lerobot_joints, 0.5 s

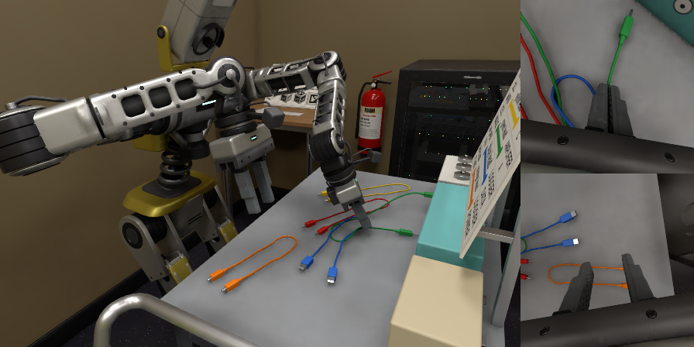R joints 103 67 -85 122 90 -92 55, 414 -262 1028, 29 0 -96, 0 -100 0, 36. L joints 104 3 -122 84 79 -68 110, 524 18 876, 42 19 -89, 41 -91 0, 2. Torso joints 377. Base. Camera 701 -727 1292, -49 79 -37, 86 51 -3
{"right_j1.pos": 103.4, "right_j2.pos": 66.7, "right_j3.pos": -85.1, "right_j4.pos": 121.8, "right_j5.pos": 89.7, "right_j6.pos": -91.8, "right_j7.pos": 55.0, "right_grip.pos": 33, "left_j1.pos": 103.7, "left_j2.pos": 2.5, "left_j3.pos": -121.6, "left_j4.pos": 83.9, "left_j5.pos": 79.5, "left_j6.pos": -68.4, "left_j7.pos": 109.7, "left_grip.pos": 2, "t1.pos": 377.3, "forward.pos": 0.0, "left.pos": 0.0, "turn_left.pos": 0.0}

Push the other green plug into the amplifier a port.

{"right_j1.pos": 103.4, "right_j2.pos": 66.7, "right_j3.pos": -85.1, "right_j4.pos": 121.8, "right_j5.pos": 89.7, "right_j6.pos": -91.8, "right_j7.pos": 55.0, "right_grip.pos": 33, "left_j1.pos": 103.0, "left_j2.pos": 2.3, "left_j3.pos": -121.9, "left_j4.pos": 83.6, "left_j5.pos": 78.9, "left_j6.pos": -68.0, "left_j7.pos": 110.0, "left_grip.pos": 0, "t1.pos": 377.3, "forward.pos": 0.0, "left.pos": 0.0, "turn_left.pos": 0.0}
